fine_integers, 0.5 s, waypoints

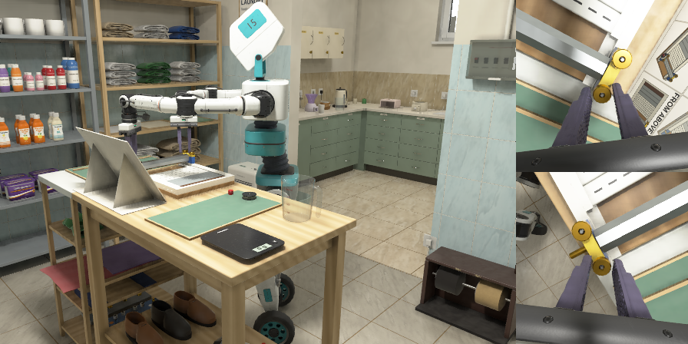R 436 29 103, 0 0 -100, 97 22 0, 31. L 623 244 104, 0 0 -100, 8 100 0, 31. Base. Camera -92 2108 572, 8 -96 -26, -100 -8 1
43601,2890,10343,19567,24574,18,3139,62341,24445,10404,1326,31337,-68,3139,0,0,0

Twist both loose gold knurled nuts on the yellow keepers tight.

43675,2903,10378,3975,31160,46,3139,62332,24422,10351,-14768,27658,-1,3139,-2,6,5
